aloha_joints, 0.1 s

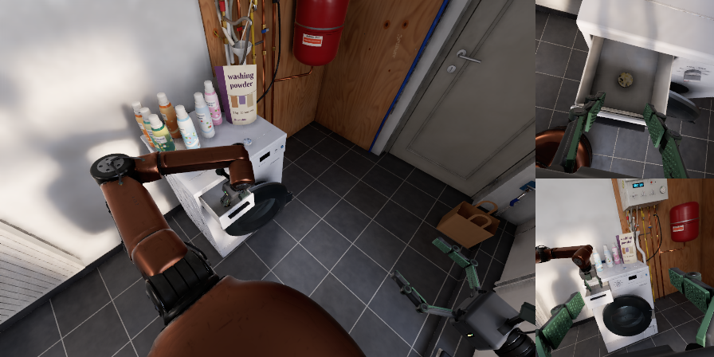R joints 24 32 2 119 -79 65 -42, 476 -61 1127, 23 97 -7, 97 -22 6, 138. L joints -8 89 6 123 -115 96 118, 346 528 872, 2 39 -92, 100 -4 0, 70. Torso joints 355. Camera 99 54 1649, 43 45 -78, 72 -69 0
[-0.143, 1.553, 0.113, 2.149, -1.999, 1.677, 2.065, 0.51, 0.419, 0.553, 0.033, 2.078, -1.379, 1.139, -0.736, 1.00, 0.355]

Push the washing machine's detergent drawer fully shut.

[0.161, 1.445, -0.153, 2.234, -2.038, 1.843, 2.247, 0.51, 0.420, 0.553, 0.033, 2.078, -1.378, 1.139, -0.736, 1.00, 0.355]
